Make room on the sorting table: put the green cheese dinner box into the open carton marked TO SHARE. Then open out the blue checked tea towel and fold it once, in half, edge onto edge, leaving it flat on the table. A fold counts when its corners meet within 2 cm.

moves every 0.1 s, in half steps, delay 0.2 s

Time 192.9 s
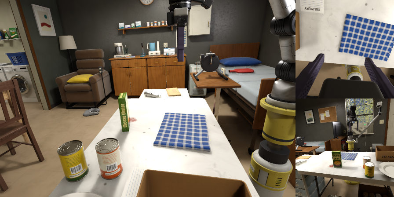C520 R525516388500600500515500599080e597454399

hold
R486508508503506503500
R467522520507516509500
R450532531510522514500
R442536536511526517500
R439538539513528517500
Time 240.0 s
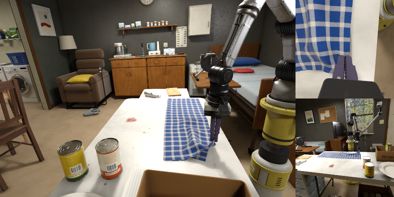C520 R555591376500600500596500472002e590465388

hold
hold
R491474501
R480444501499498502500
R466420500499496502500
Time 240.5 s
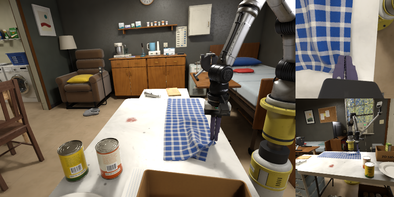C520 R555588376500600500596500472002e591464389

R454412502499496502500
R439416503499496504500
R426426505498496506500
R413440504499496508500
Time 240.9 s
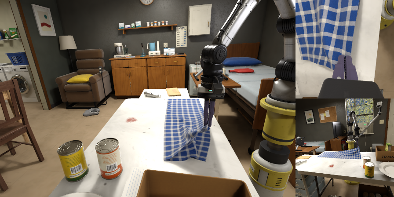C520 R545570377498600499597502475002e597457392

R402454505498496510500
R398472505498494510500
R394484506498494510500
R391498507500494513500
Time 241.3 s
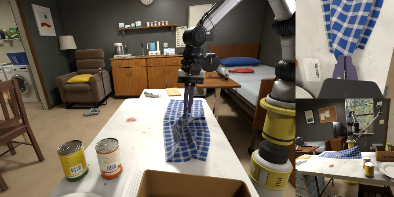C520 R524560378492600498597508478002e590460394

R392510505500496513500
R394524506499496515500
R395534506497494514500
R400544506497494514500
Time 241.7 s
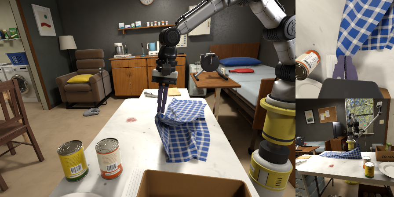C520 R501562379484599497597516481002e577471394

R407556504499496515500
R416566503499496515500
R424570504499496515500
R441566504500496513500
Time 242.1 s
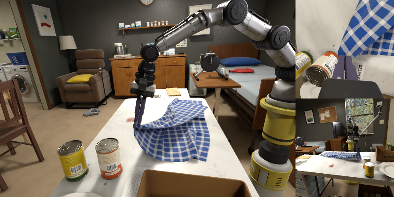C520 R480573380475597495596524485002e564487394

R459558502498498510500
R470552502499498508500
R478550501500498506500
R485550501500498506500
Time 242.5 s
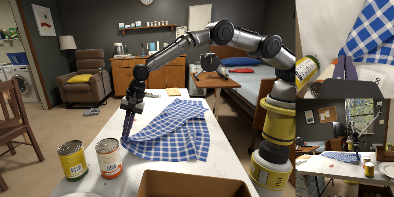C520 R470587381468594493594531487002e557500394

R485550501
R485548501498500506500
R489540500
R494524500500498504500
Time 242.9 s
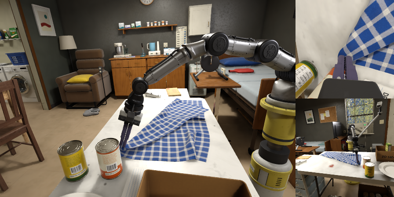C520 R467598381465593493593534487002e554508394

hold
R500502500500500500500
hold
hold
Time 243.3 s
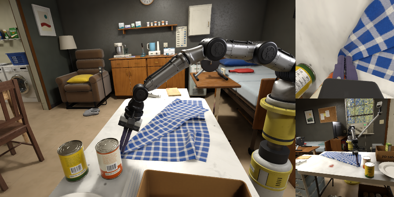C520 R466601381463593492592536488002e554510394

R510502502
R516506504500500500526
R512504502
hold
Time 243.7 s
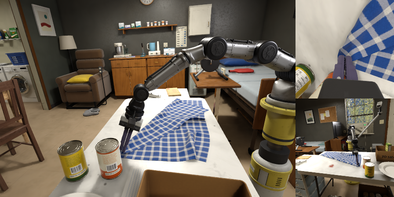C520 R467601381463593492592536487007e554508394

hold
R500496500500500500509
R500474500
R504452500501500498508
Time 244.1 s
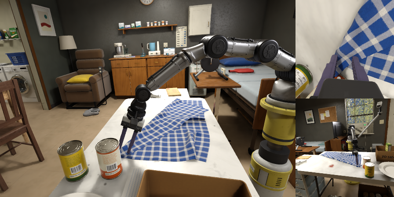C520 R468601381463593492593536487037e554508394

R522442498501496496500
R546448496503494492500
R573462493507490488500
R593480491508486484503
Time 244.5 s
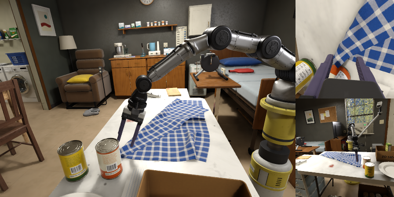C520 R473590381466594492594533490045e559497394

R600492490509486482500
R602496489509486482500
R602502484506488483500
R601506482503490486500
